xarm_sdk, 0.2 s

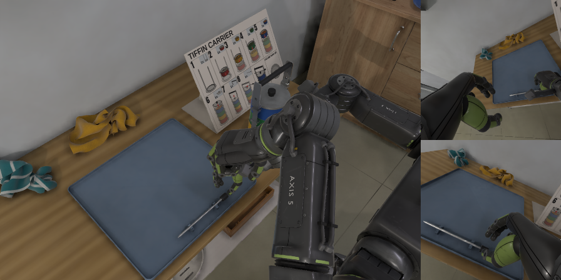R 454 179 75, 0 31 -95, 100 1 0, 24, tips 15 27 124, 24 66 125, 6 66 126, -10 40 65, -21 39 59. L 335 277 360, -1 0 -100, -93 -36 1, 42, tips 15 -18 124, 24 -75 125, 6 -75 125, -10 -40 66, -22 -39 59. Base. Camera 87 596 900, 47 -47 -75, -71 -70 -1
right.set_servo_cartesian([454.5, 179.1, 74.8, 180.0, -18.0, 90.3])
right.set_gripper_position(213)
right.move_thumb(15.4, 27.3, 124.5)
right.move_index(23.7, 66.2, 125.3)
right.move_middle(6.3, 66.4, 125.6)
right.move_ring(-9.8, 39.8, 65.4)
right.move_little(-21.4, 38.8, 58.7)
left.set_servo_cartesian([335.2, 277.0, 359.6, 179.7, 0.0, -68.8])
left.set_gripper_position(370)
left.move_thumb(15.2, -18.1, 124.1)
left.move_index(23.6, -74.8, 125.1)
left.move_middle(6.5, -75.0, 125.3)
left.move_ring(-10.0, -40.4, 66.0)
left.move_little(-21.6, -39.0, 59.3)
base.move(0.0, 0.0, 0.0)

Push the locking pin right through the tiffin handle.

right.set_servo_cartesian([454.2, 179.3, 77.4, 180.0, -18.0, 90.3])
right.set_gripper_position(230)
right.move_thumb(15.4, 26.3, 124.7)
right.move_index(23.7, 66.9, 125.4)
right.move_middle(6.2, 67.0, 125.8)
right.move_ring(-9.9, 39.7, 66.1)
right.move_little(-21.1, 38.9, 59.2)
left.set_servo_cartesian([335.2, 277.1, 359.5, 179.7, -0.1, -68.8])
left.move_middle(6.4, -75.1, 125.2)
left.move_ring(-10.0, -40.4, 66.2)
left.move_little(-20.7, -38.9, 59.3)
base.move(-0.1, 0.0, 0.0)
